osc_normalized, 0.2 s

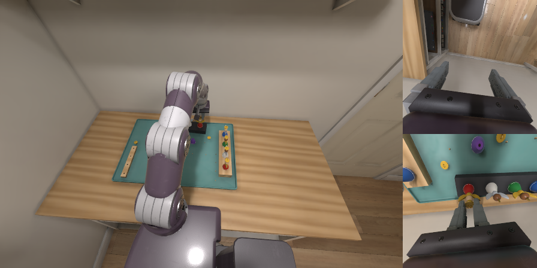R -1 -724 920, 3 -21 -98, 100 8 1, 20. L 403 88 1075, 0 0 -100, 0 100 0, 94. Base. Head -86 52. Camera -55 -77 1596, 4 -61 -79, -100 -7 0

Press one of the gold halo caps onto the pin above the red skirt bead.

[-0.001, 0.006, -0.006, 0.000, 0.000, 0.000, 0.75, 0.000, 0.000, 0.000, 0.000, 0.000, 0.000, -1.00, 0.000, 0.000, 0.000, 0.000, 0.000]
